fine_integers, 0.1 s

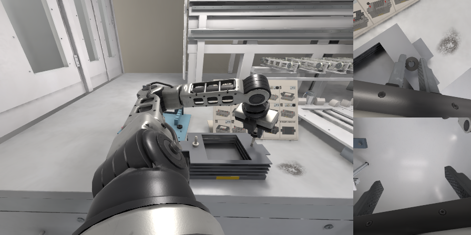R 160 -554 1023, 0 0 -100, 0 100 0, 110. L 433 441 974, 46 25 -85, 48 -88 0, 22. Base. Head 77 28. Camera 61 89 1260, 20 86 -47, 97 -23 0
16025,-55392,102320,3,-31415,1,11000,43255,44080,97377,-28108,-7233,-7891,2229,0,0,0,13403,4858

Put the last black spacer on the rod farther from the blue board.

16012,-55401,102316,-3,-31414,2,11000,43974,44525,96975,-28086,-7240,-7924,0,-9,0,2,13381,4858
